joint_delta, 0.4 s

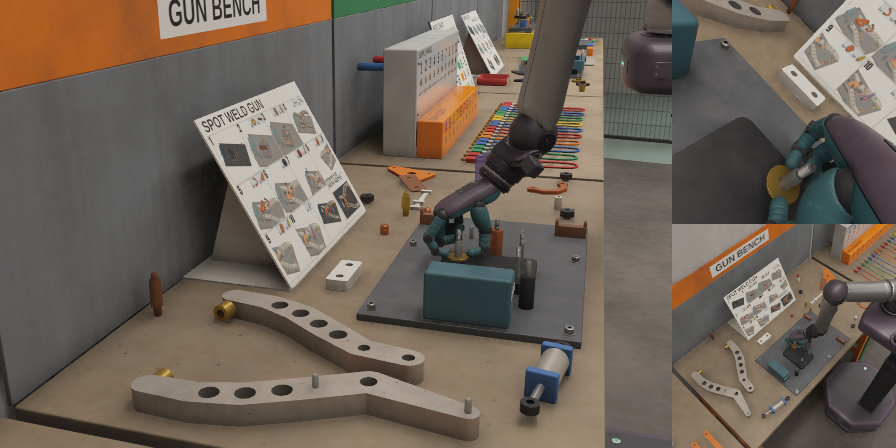R joints -60 73 -12 107 15 -36 26, 387 333 27, 1 11 -99, 93 36 4, 16, tips 17 24 107, 17 68 108, 6 44 67, -10 42 60, -22 41 54. Torso joints 901. Base. Camera 191 1502 487, 31 -90 -32, -95 -32 -1

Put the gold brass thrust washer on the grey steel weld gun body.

R499502500499501499500508t499493501i499507499m500500501r500500501l500500500
